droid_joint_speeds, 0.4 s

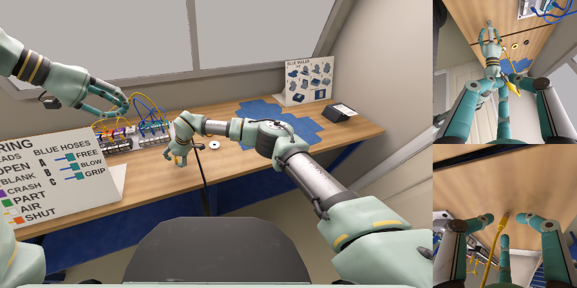R joints 79 -4 -91 71 -122 76 77, 522 186 47, 10 35 -93, -93 37 4, 45, tips 0 -30 146, 27 16 146, -26 15 147. L joints 147 -12 129 115 45 97 -69, 470 271 352, 41 -49 -77, 77 64 0, 6, tips 0 16 146, 5 -7 143, -6 -7 143. Torso joints 391. Base. Head 0 46. Camera 107 2 577, 69 0 -72, 0 -100 0

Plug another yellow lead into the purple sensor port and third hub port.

[-0.02, -0.02, -0.01, -0.05, 0.00, -0.02, -0.02, 0.68, 0.000, 0.000, 0.000, 0.000, 0.000, 0.000, 0.000, 0.000, 0.000, 0.00, 0.00, 0.00, 0.00, 0.00, 0.00, 0.00, 0.94, 0.000, 0.000, 0.000, 0.000, 0.000, 0.000, 0.000, 0.000, 0.000, 0.000, 0.000, 0.000, 0.000, 0.00, 0.00]
